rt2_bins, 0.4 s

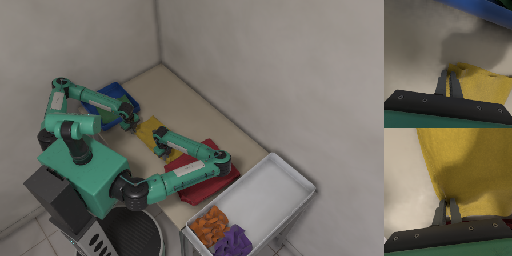R 443 -106 14, -1 -7 -100, 97 -23 0, 10. L 491 169 15, 7 -2 -100, 98 -21 7, 8. Base. Camera -299 -758 1543, 52 33 -79, 54 -84 0

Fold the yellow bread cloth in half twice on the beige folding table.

0 130 128 128 127 127 128 252 129 128 129 127 123 128 239 128 128 128
